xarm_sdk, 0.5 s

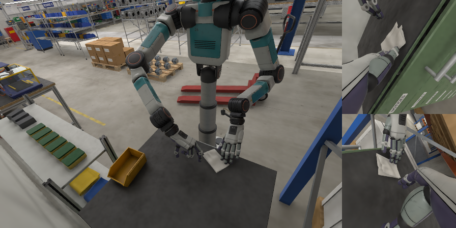R 493 117 1036, 25 14 -96, -28 96 7, 88, tips 15 -4 122, 24 98 121, 6 99 123, -9 31 79, -19 33 70. L 314 272 981, -6 30 -95, -99 11 10, 26, tips 55 -104 74, 26 -140 91, 4 -149 97, -18 -142 93, -39 -121 80. Camera 873 361 1643, -61 -49 -62, -55 83 -12
right.set_servo_cartesian([493.3, 117.4, 1036.4, 175.7, 16.3, -165.2])
right.set_gripper_position(804)
right.move_thumb(15.2, -4.1, 122.2)
right.move_index(23.7, 98.5, 120.7)
right.move_middle(6.3, 99.5, 123.2)
right.move_ring(-8.9, 31.4, 78.6)
right.move_little(-18.5, 32.6, 70.4)
left.set_servo_cartesian([313.5, 272.1, 980.6, 173.9, 16.6, -98.3])
left.set_gripper_position(239)
left.move_thumb(55.5, -103.7, 74.1)
left.move_index(26.3, -140.5, 91.4)
left.move_middle(3.8, -149.3, 96.6)
left.move_ring(-17.5, -141.6, 92.8)
left.move_little(-39.4, -121.0, 80.3)

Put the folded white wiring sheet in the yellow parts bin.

right.set_servo_cartesian([451.4, 129.9, 1044.6, 166.5, 18.7, -177.0])
right.set_gripper_position(473)
right.move_thumb(15.3, 13.2, 122.3)
right.move_index(23.7, 78.1, 122.8)
right.move_middle(6.3, 78.2, 123.3)
right.move_ring(-9.1, 31.8, 78.2)
right.move_little(-18.0, 32.8, 70.5)
left.set_servo_cartesian([307.8, 285.3, 976.1, 171.8, 16.1, -109.9])
left.set_gripper_position(207)
left.move_thumb(55.6, -103.7, 74.1)
left.move_index(29.8, -135.5, 96.9)
left.move_middle(3.9, -146.3, 99.8)
left.move_ring(-17.5, -141.2, 92.4)
left.move_little(-39.5, -121.2, 80.4)
